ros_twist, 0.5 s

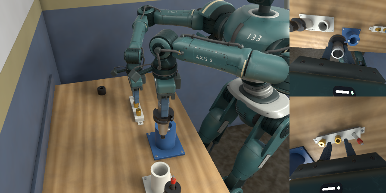R 440 -231 72, -1 0 -100, -27 -96 0, 40. L 501 109 274, -1 0 -100, -40 -91 0, 33. Base. Camera 815 621 761, -36 -72 -59, -89 46 -3

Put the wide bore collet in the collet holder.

right_twist: {linear: {x: 0.000, y: 0.000, z: 0.000}, angular: {x: 0.00, y: 0.00, z: 0.00}}
right_gripper: {position: 0.040}
left_twist: {linear: {x: -0.105, y: -0.148, z: -0.027}, angular: {x: 0.00, y: -0.01, z: -0.65}}
left_gripper: {position: 0.000}
cmd_vel: {linear: {x: 0.000, y: 0.000}, angular: {z: 0.000}}
